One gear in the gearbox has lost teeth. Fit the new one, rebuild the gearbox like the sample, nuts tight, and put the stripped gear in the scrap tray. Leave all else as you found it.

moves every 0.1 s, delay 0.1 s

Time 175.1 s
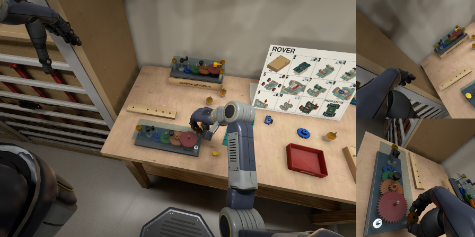C555 R520649341501600501419500558017t517530624i523561625m506562624r490542556l478542551e539626260 L426563344500600500479500402096t515512623i521394624m504394625r487393622l472396602e387575292 E512555

R501499501499459500500
R501498501499461500500
R501498501500468500500t498520493r500501499
R500498501500477501500
R500498501499488501500
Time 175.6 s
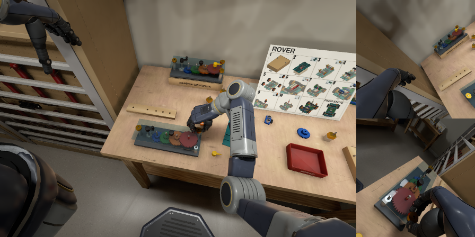C555 R520649341500600501400500493017t517530624i523561625m506562624r490542556l478542551e541619275 L426563344500600500479500402096t515512623i521394624m504394625r487393622l472396602e387575291 E512555

R500498501499496500500
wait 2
Rt498510497i499495498m500497499
Rt500501500i500500501m500499500
Rt500499500i500501500m500501500
Rt500498500i500502500m500503500
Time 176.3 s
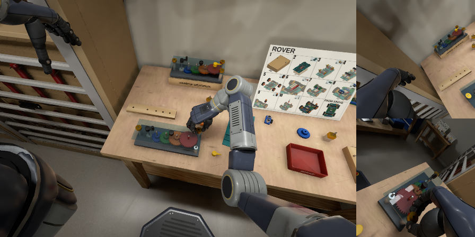C555 R520649341500600500401500486019t518529624i524563626m506563625r490543556l478542551e541618276 L426563344500600500479500402096t515512623i521394624m504394625r487393622l472396602e386575291 E512555

Rt499497499i500503499m500504499
Rt498495499i500508499m500507500r500499502l500499501
Rt497494500i500507500r500498506l500499503
Rt498497500m500504501r500499504l500499503
R501499498500506500500r500499503l501498505
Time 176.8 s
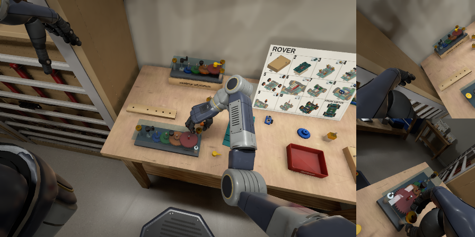C555 R520649341500600500401500486033t516522624i524571625m506570624r490541559l478541553e541618276 L426563343500600500479500402096t515512623i521394624m504394625r487393622l472396602e387575291 E512555

R501500498500516500500t500501500r500499505l500500503
R501500498500529500500m501501500l500501503e493513477
R500500498500542500500r500500504l500500502
R500500498500549500500l500500502
R501500499501550500500l501499502
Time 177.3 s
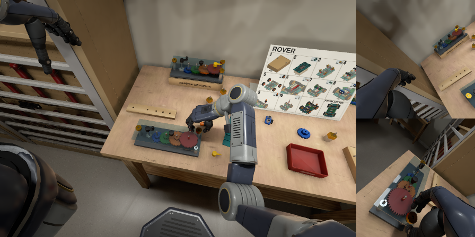C555 R519649341500600499408500538034t515522624i524571625m507571625r490540565l478540558e539625261 L426563343500600499479500402096t515512623i521394624m504394625r487393622l472396602e387575291 E512555

R502500499501550500500
R501500499500551500500
R500500499500551500500
R500500499500550500500
R500500499500550500500e487498496
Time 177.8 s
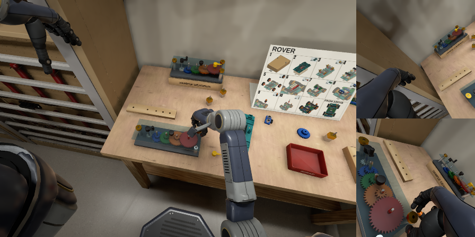C555 R520649341500600500480500598034t515523624i524571625m507572625r490540566l479539559e539630246 L426563344500600499479500402096t515512623i521394624m504394625r487393622l472396602e387575291 E512555

R499500499500551499500
R499500499500551499500
R500500499500551500500
R501501499500551500500
R501501499499552499500
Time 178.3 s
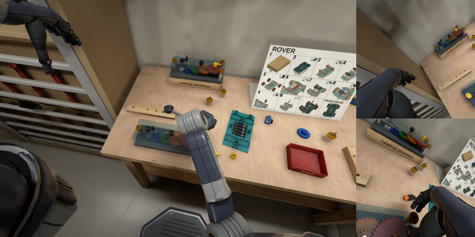C555 R520650342499600501570500572034t515523624i524571625m507572625r490540566l479539559e526624253 L426563344500600500479500402096t515512623i521394624m504394625r487393622l472396602e387575291 E512555

R500500498499546499500
R500498499499535500500
R501499499499521500500
R501499498500509500500
hold
